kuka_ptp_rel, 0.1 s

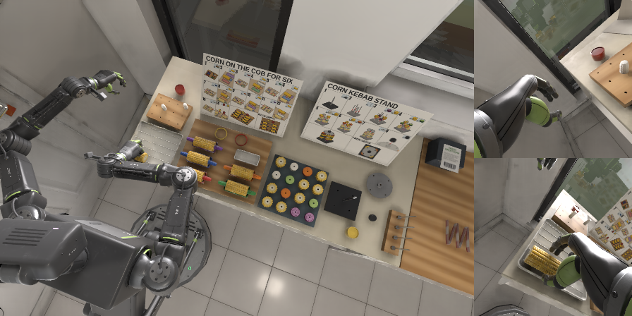R joints 69 -10 -92 93 32 -98 100, 390 166 50, 1 3 -100, 100 -1 1, 52, tips 15 13 124, 24 80 125, 6 80 125, -10 40 66, -21 39 60. L joints 76 54 -77 77 71 -46 18, 643 334 118, 12 -6 -99, -98 15 -13, 27, tips 15 -26 125, 24 -68 126, 6 -68 126, -10 -41 66, -21 -39 59. Torso joints 353. Base. Camera 241 -380 1159, 25 9 -96, 33 -94 0

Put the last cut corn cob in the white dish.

R: PTP_REL {A1 -0.54, A2 0.12, A3 -0.46, A4 -0.30, A5 -0.54, A6 0.52, A7 0.11}
R: GRIP(52.7)
L: GRIP(26.7)
